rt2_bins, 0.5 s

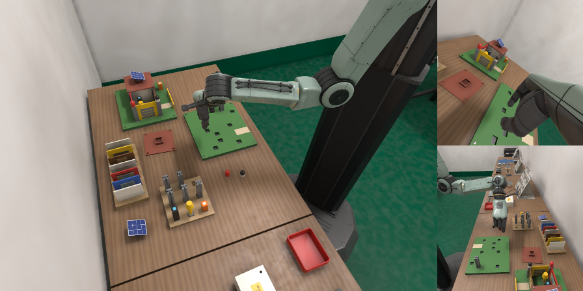R 354 -417 948, 0 0 -100, -57 -82 0, 15, tips 20 32 148, 21 81 150, 8 52 89, -13 48 80. Base. Camera 914 95 1675, -52 -41 -75, -63 78 1

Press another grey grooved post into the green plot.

0 214 158 126 126 129 128 222 128 128 128 128 128 128 128 128 128 128 128 128 128 128 128
